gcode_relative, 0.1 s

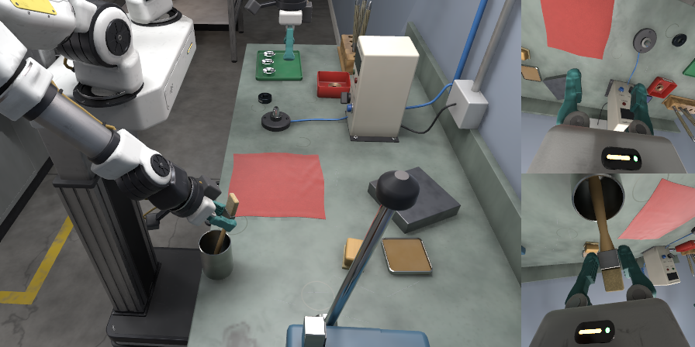R 285 -338 154, 53 31 -79, -50 86 0, 28. L 400 45 314, 0 0 -100, 0 100 0, 72. Camera 388 -832 704, -5 75 -67, 100 6 -1

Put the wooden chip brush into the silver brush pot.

T1 G91 G1 X-0.7 Y-0.6 Z-4.3 A0.0 B0.0 C0.0 S0.4
